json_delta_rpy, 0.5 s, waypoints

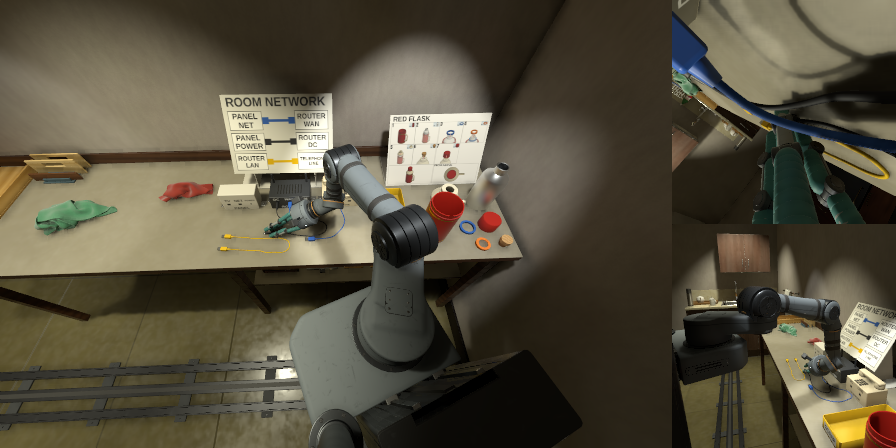R 601 172 22, 22 83 -51, -13 -49 -86, 23. Base. Camera 3 141 896, 50 -21 -84, -39 -92 0

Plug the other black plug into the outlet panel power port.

{"arm": {"position": {"x": 0.9, "y": -0.4, "z": -3.0}, "rotation": {"roll": -0.5, "pitch": 0.1, "yaw": 0.0}, "grip": 0.00}, "base": {"forward": 0.1, "left": 0.2, "turn_left": 0.0}}
